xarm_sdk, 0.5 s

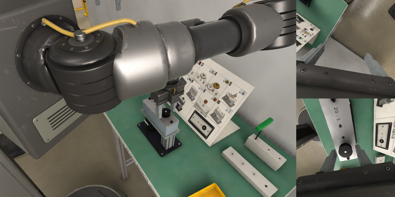R 375 -242 1009, 0 -1 -100, 92 -40 0, 52. L 583 188 1256, 0 0 -100, 0 100 0, 110. Base. Camera -92 -473 1554, 61 41 -68, 55 -83 0
right.set_servo_cartesian([375.4, -241.7, 1009.5, 180.0, 0.6, 66.3])
right.set_gripper_position(402)
left.set_servo_cartesian([582.6, 188.2, 1255.8, -180.0, 0.0, -180.0])
left.set_gripper_position(850)
base.move(0.0, 0.0, 0.0)

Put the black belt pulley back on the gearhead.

right.set_servo_cartesian([376.7, -241.2, 1056.7, 179.9, 0.6, 66.3])
right.set_gripper_position(729)
left.set_servo_cartesian([582.4, 188.2, 1255.9, -180.0, 0.0, -180.0])
